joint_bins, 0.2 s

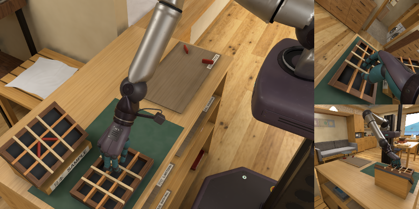R joints 4 80 40 93 3 7 -87, 442 323 48, 0 4 -100, 4 100 4, 19, tips 15 30 125, 24 63 126, 6 64 126, -10 40 66, -22 39 59. Torso joints 822. Base. Camera 120 689 810, 32 -61 -73, -88 -47 0

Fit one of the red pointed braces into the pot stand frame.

139 118 130 140 128 129 129 52 128 128 128 128 129 128 128 128 128 128 128 128 128 128 128 128 128 128 128
